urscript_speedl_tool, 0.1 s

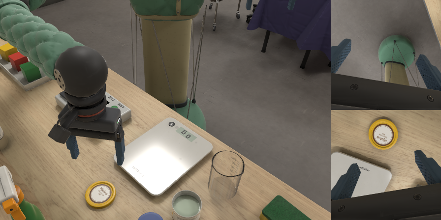R -147 491 401, -1 100 -7, -99 0 17, 92. L 299 327 818, 0 100 0, -100 0 0, 110. Camera 601, 0 67 75, 100 0 0

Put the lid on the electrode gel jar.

speedl(in_tool([0.026, -0.007, 0.075, 0.00, 0.00, 0.00]), a=5) # right
rq_move(42) # right
speedl(in_tool([0.000, 0.000, 0.000, 0.00, 0.00, 0.00]), a=5) # left
rq_move(0) # left
